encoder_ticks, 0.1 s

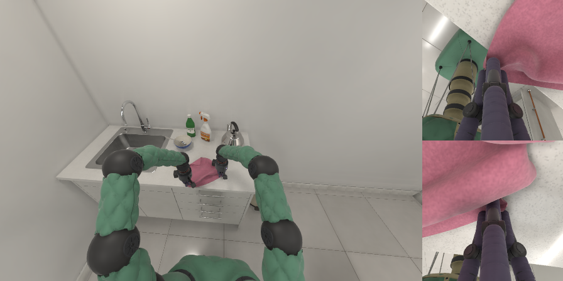R joints -14 58 7 70 -25 51 -16, 630 -15 15, 0 0 -100, 73 -69 0, 11. L joints 2 28 22 93 -32 41 93, 526 199 42, 0 0 -100, 94 -35 0, 6. Torso joints 289. Camera 60 8 856, 74 6 -67, 8 -100 0
1891,2713,2130,2849,1760,2632,1868,11,2070,2361,2300,3109,1687,2511,3102,6,289

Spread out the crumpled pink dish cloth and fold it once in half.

1893,2715,2133,2849,1759,2629,1887,7,2066,2365,2299,3104,1688,2513,3104,5,289
